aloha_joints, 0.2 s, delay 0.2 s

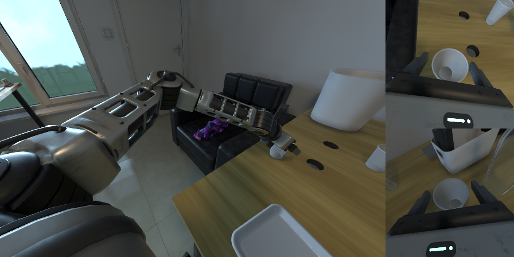R joints 67 31 -44 36 4 -47 -124, 723 -516 69, 67 -58 -47, -65 -76 0, 98. L joints 96 23 -111 86 52 -32 -120, 623 9 65, 67 -41 -62, -52 -85 0, 98. Torso joints 255. Base. Head 38 35. Camera 110 54 396, 65 50 -57, 62 -79 0
[1.679, 0.407, -1.945, 1.494, 0.907, -0.551, -2.102, 0.89, 1.164, 0.538, -0.760, 0.637, 0.068, -0.819, -2.163, 0.89, 0.255, 0.000, 0.000, 0.000, 0.663, 0.611]

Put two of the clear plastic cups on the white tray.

[1.631, 0.401, -1.942, 1.482, 0.839, -0.543, -2.067, 0.84, 1.151, 0.517, -0.768, 0.583, 0.043, -0.771, -2.129, 0.84, 0.255, 0.000, 0.000, 0.000, 0.661, 0.611]
